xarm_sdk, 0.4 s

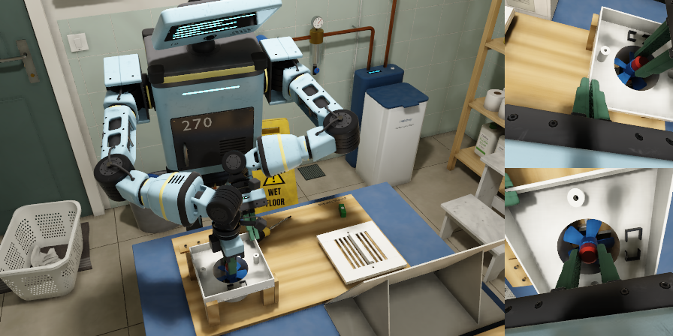R 528 -46 103, -1 0 -100, 99 14 -1, 26. L 453 38 115, 70 6 -71, 8 -100 0, 2. Base. Camera 1322 -148 988, -79 17 -59, 24 97 -3
right.set_servo_cartesian([527.8, -45.8, 102.6, -179.6, 0.2, 98.2])
right.set_gripper_position(200)
left.set_servo_cartesian([452.8, 37.7, 115.1, -179.7, -44.8, 4.2])
left.set_gripper_position(19)
base.move(0.0, 0.0, 0.0)

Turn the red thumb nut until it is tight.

right.set_servo_cartesian([527.9, -45.8, 101.6, -179.7, 0.4, 48.2])
right.set_gripper_position(0)
left.set_servo_cartesian([452.7, 37.6, 115.1, -179.5, -44.9, 4.2])
left.set_gripper_position(0)
base.move(-0.2, 0.2, 0.0)
